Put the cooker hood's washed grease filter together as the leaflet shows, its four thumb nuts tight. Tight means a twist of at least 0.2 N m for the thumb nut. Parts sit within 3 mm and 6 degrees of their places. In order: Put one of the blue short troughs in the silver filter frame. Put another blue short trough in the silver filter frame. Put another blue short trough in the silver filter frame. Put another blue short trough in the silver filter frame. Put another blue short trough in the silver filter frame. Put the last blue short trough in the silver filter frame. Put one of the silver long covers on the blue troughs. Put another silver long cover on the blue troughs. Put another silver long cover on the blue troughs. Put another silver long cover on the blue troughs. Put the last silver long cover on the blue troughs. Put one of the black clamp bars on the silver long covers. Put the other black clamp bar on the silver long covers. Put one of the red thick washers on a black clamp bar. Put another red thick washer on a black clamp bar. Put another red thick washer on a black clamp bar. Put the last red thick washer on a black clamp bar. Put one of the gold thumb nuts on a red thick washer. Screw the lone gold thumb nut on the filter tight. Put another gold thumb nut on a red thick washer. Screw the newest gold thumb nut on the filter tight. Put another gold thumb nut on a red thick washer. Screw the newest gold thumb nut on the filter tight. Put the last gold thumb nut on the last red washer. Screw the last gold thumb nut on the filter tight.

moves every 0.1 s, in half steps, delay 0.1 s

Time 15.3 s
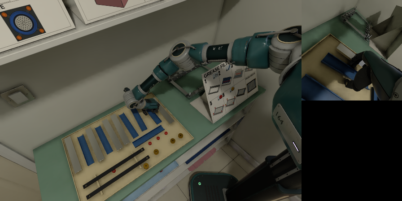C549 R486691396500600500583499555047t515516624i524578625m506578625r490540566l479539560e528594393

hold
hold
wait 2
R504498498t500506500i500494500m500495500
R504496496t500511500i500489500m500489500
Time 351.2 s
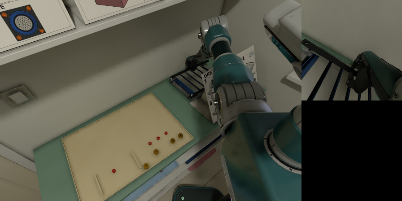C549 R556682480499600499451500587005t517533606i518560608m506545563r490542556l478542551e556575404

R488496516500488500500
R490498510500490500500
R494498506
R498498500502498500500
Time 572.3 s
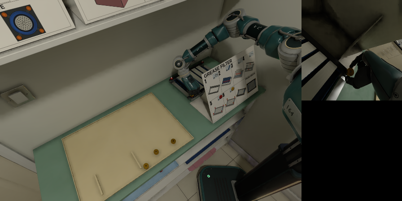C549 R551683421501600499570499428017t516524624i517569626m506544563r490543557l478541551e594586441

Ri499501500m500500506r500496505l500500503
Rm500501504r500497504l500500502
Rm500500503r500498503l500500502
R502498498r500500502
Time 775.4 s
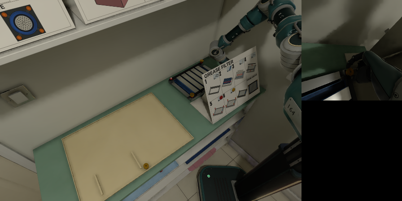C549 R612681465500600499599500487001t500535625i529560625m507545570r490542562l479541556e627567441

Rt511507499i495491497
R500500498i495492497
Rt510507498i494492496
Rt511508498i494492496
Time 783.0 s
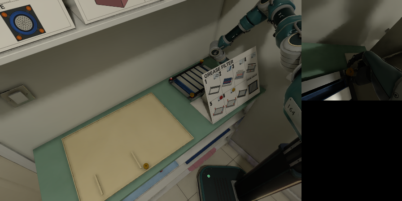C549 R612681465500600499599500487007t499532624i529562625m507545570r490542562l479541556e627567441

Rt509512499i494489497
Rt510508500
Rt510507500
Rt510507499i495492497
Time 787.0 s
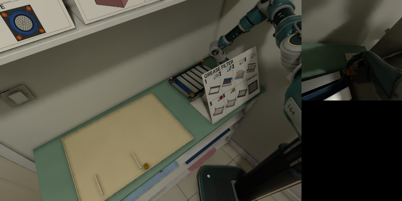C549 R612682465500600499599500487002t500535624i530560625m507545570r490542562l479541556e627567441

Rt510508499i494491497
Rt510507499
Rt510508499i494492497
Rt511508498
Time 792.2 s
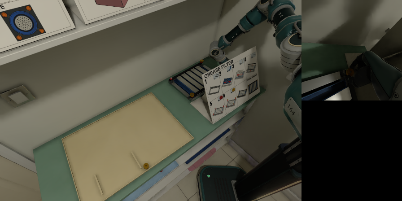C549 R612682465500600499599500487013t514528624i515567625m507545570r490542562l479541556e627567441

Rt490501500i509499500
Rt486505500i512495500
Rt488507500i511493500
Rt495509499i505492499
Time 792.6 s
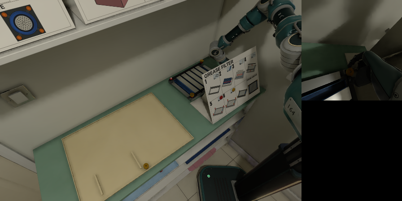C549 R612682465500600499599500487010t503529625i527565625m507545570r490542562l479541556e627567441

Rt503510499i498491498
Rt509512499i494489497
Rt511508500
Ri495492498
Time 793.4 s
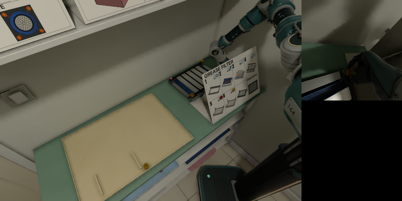C549 R612681465500600499599500487005t504533625i525561625m507545570r490542562l479541556e627567441

Rt511510497i494491496
Rt511512496
Ri497489496
Rt504501499i497499499
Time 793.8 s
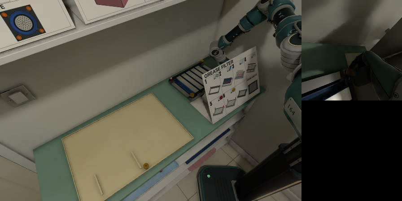C549 R612682465500600499599500487009t511530625i518565625m507545570r490542562l479541556e627567441

Rt502498500i498501500
Rt501497500i500503500
Rt499498500i503502500
R500500496t493500500i508500500
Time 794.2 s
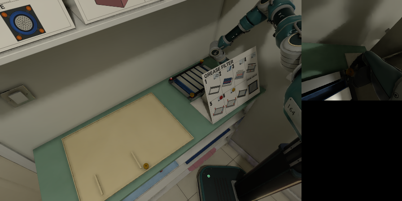C549 R612682465500600499599500487013t514528625i515568625m507545570r490542562l479541556e627567441

Rt488504500i512496500
R500500498t487507500i512493500
Rt492508499i507492499
Rt500509499i500491498
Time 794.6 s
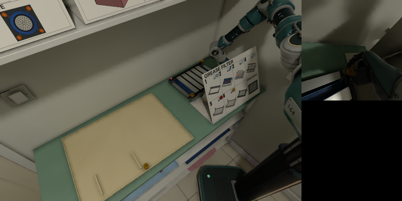C549 R612682465500600499599500487007t501531625i529563625m507545570r490542562l479541556e627567441

Rt507511499i495490498
Rt510511499i494489497
Rt511507500i495491498
Rt510507499i495492497
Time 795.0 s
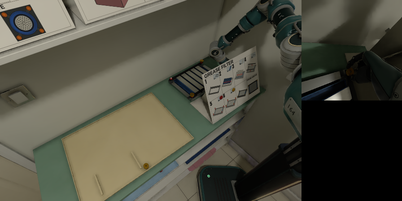C549 R612682465500600499599500487001t502536624i528559625m507545570r490542562l479541556e627567441

Rt511507498i495492496
Rt511508498i494492496
Rt513508497i494492496
Ri494492497
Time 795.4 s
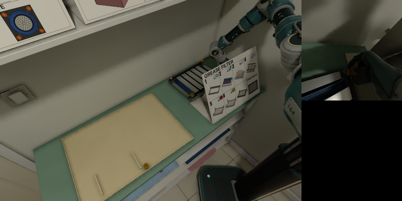C549 R612682465500600499599500487003t502534624i524561625m507545570r490542562l479541556e627567441

Rt514509498i494491497
Rt513510498
Rt513511497
Rt507499500i497501499
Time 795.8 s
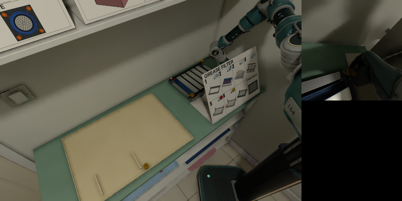C549 R612682465500600499599500487008t508531624i517564625m507545570r490542562l479541556e627567441

Rt506496500i498504499
Rt504496500i500504499
Rt497498500i505501500
Rt490502500i510497500
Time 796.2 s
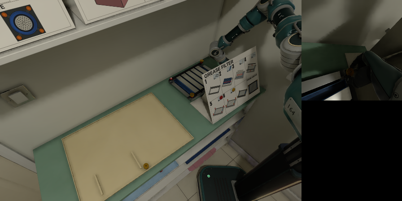C549 R612682465499600499599500487014t514527624i516568624m507545570r490542562l479541556e627567441

Rt486506500i512494500
Rt490508500i510493500
Rt497509500i503492500
Rt505511499i497490498
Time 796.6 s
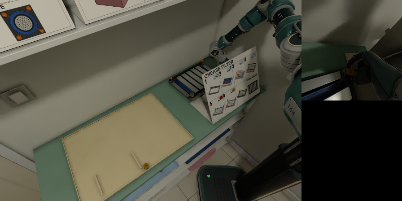C549 R612682465500600499599500487006t500532625i530562625m507545570r490542562l479541556e627567441

Rt509512499i494489497
Rt511508499i495491497
Ri495492497
Rt511507499i495492497
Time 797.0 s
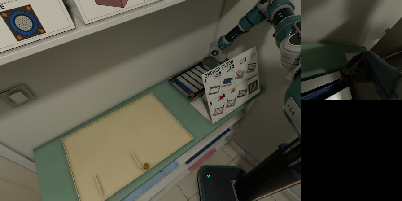C549 R611682465500600499599500487001t502535624i528559625m507545570r490542562l479541556e627567441

Rt511508498i494492496
Rt513508498i494492497
Rt514509497i494492496
Rt514509497i494491496
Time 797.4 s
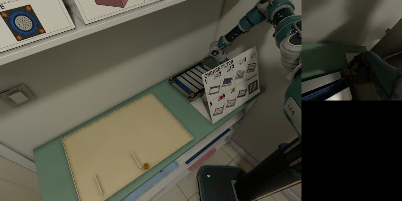C549 R612682465500600499599500487005t503533624i523561625m507545570r490542562l479541556e627567441

Rt513511497i495490496
Rt512512497
Rt507511497i498490497
Rt506505498i499496498
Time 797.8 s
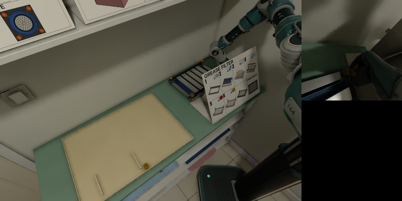C549 R612682465500600499599500487009t510530624i517564625m507545570r490542562l479541556e627567441

Rt505498500i499502500
Rt505496500i499504500
Rt504497500
hold
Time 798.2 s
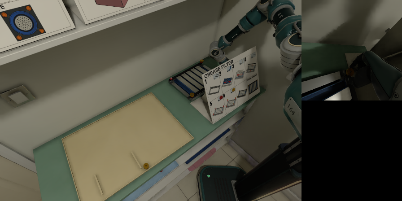C549 R612682465500600499599500487014t514527624i516568625m507545570r490542562l479541556e627567441

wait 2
Rm500500501r500500501
Rm499500502r500499503l500499503
Rr500498504l500499504
Rt501497500i500501500m499500502l500499503
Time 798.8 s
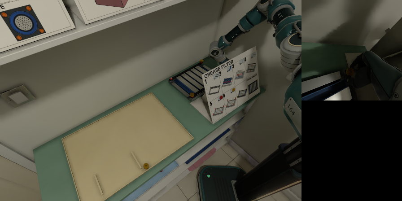C549 R612682465500600499599500487015t514526624i515569625m506544571r490541564l479540557e627567441

Rm500500502
R500500496
hold
R502500498m500499501
R502500498
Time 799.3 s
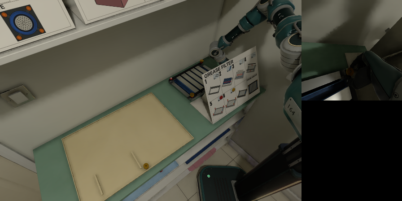C549 R612682464500600499599500487019t515523624i515570625m506544573r490540566l479539559e627567441

R500502498
R500502496m500500501
hold
R500500496
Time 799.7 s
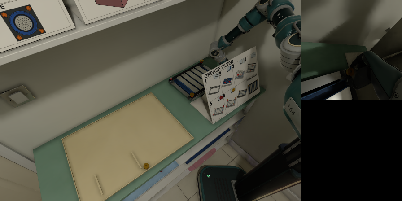C549 R612683464500600499599500487018t515523624i515570625m506543574r490540566l479539559e626568441

hold
R500500498
hold
R500500498
R500500496
R500500496
hold
R500500498
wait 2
R500496498
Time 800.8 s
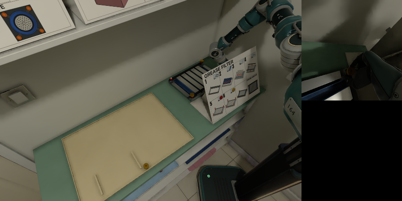C549 R612683464500600499599500487018t515523624i515570625m506543574r490540566l479539559e626568442

hold
R500494498
R500494498
R500494496
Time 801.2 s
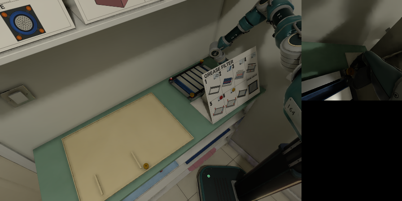C549 R612682464500600499599500487018t515523624i515570625m506543574r490540566l479539559e626568441

R500496496
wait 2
R502498498t500504500i500497500
hold
R500498498i500497500
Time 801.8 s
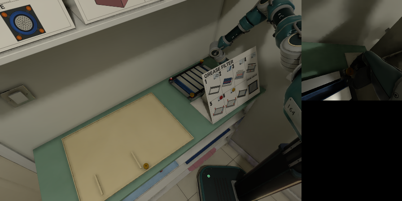C549 R612682464500600499599500487017t515524624i515569625m506543574r490540566l479539559e627567441

Rt500503500i500497500
Ri500501500
Rt500503500
Rt500502500i500497500
Rt500506498i501491498m500500497r500501498l500500498
Rt500510497i501487497r500500497
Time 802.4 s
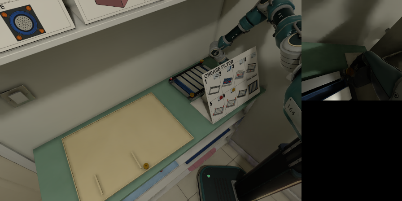C549 R612682464500600499599500487012t515528624i515568625m506543574r490540566l479539559e627567441

Rt501510497m500500497l501500497
Rt501511497i502488497m500500497r500500497
Ri502488497m500500497r500500497l501501498
Rm500500497l500500498
Rm500500497r500500497l500500498
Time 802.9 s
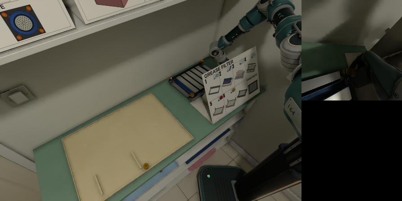C549 R612682464500600499599500487011t515529624i516566625m506544570r490540562l479539556e627567441

hold
Rm500500497r500501497l500501498
hold
Rm500500497r500501498l500501498
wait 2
Rm500501499r500501499l500501499
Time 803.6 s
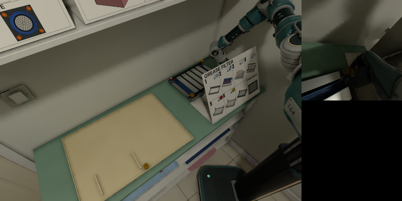C549 R612682464500600499599500487011t515529624i516566625m507544564r490541557l479541552e627567441

hold
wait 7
R500498498500508500500
R500498498500520500500
R500498498500528500500
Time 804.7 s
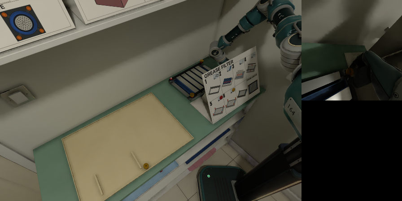C549 R612682464500600499599500483011t515529624i516566625m507545563r490542556l478542551e627567441

R500498496502530500500
R500498496500532500500
R500498496500532500500
R500498498500532500500
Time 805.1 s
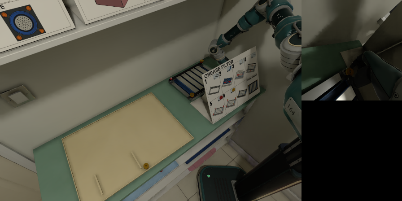C549 R612682464500600499592500461010t514529624i516565625m507545563r490542556l478542551e625568442

R500498498500532500500
R500498498500532500500
R500498498500532500500t505511497r500501499
R500498498500530500500
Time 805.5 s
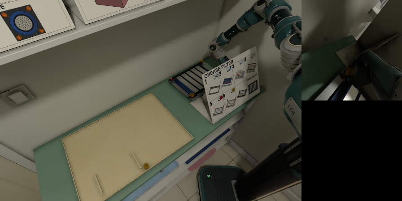C549 R612682464500600500580500441010t512530623i516565625m507545563r490542556l478542551e624569442

R500498498500530500500
R498498496500532500500t507510498i500490497
R500498496500532500500
R500498496500532500500
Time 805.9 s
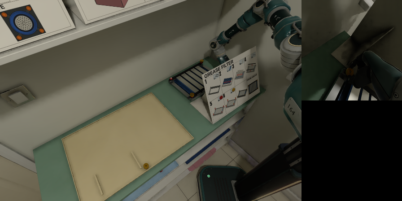C549 R612682464500600500565500424010t512530623i516565625m507545563r490543556l478542551e623570442

R500498498500532500500
R500498498500532500500
R500498498500532500500t508511497
R500498498500526500500
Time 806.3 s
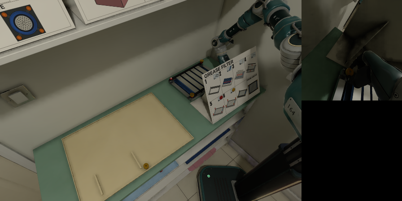C549 R612682464500600500546500411010t512530624i516564625m507545563r490543556l478542551e623570442

hold
hold
hold
R500498496500512500500
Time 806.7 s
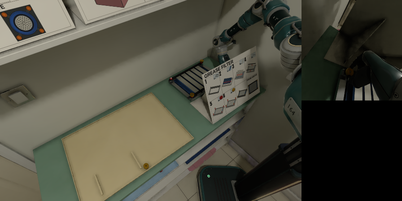C549 R612682464500600500539500408010t513530623i516565625m507545563r490543556l478542551e623570442

R500498496500532500500
R500498496500546500500
R500498496500552500500
R500498496500552500500
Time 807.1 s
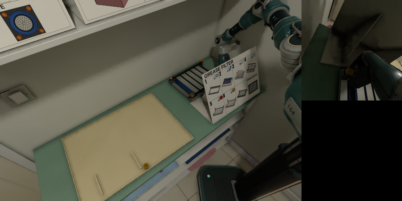C549 R612682464500600500516500401010t513529624i516565625m507545563r490543556l478542551e623570442

R500498498500550500500
R500498496500550500500
R500498496500536500500t508512497i500491498
R500498496500516500500
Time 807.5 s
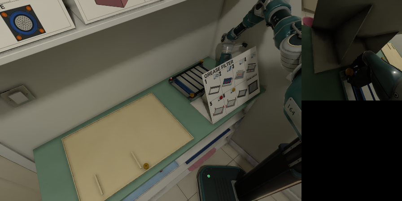C549 R612682464500600499480500402010t513529624i516564625m507545563r490543556l478542551e625570442

hold
hold
Rt506507498i501494498e478504502
Rt501502500i500499500e470502503
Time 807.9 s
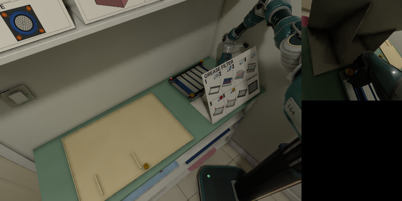C549 R612682464500600499477499403010t514529624i515565625m507545563r490543556l478542551e625569442

Rt500499500i500501500e466502503
Rt500499500i500502500e470502503
Rt500498500i500502500e474506502
Rt501498500i500502500e480508502
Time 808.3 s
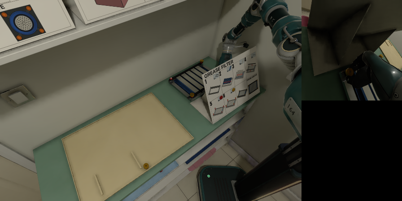C549 R612682464500600499476500403013t513527624i515567625m507545563r490543556l478542551e620568442

Rt501495500i500504500m500499503r500499502l500499501
Ri500504500m500499506r500498506l501497503
Rr500499504l500498505
Ri500502500m500500506r500497504
